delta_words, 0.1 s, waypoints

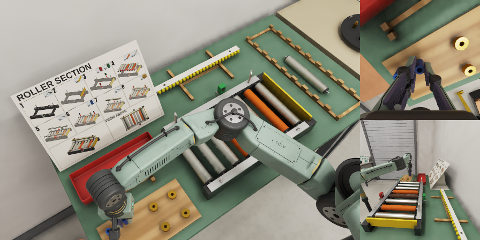R -179 908 246, 0 100 0, 100 0 6, 15. Base. Camera 1815, -1 84 55, 100 2 0

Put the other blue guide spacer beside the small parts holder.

R left 1 down 8 close 8 B500501500
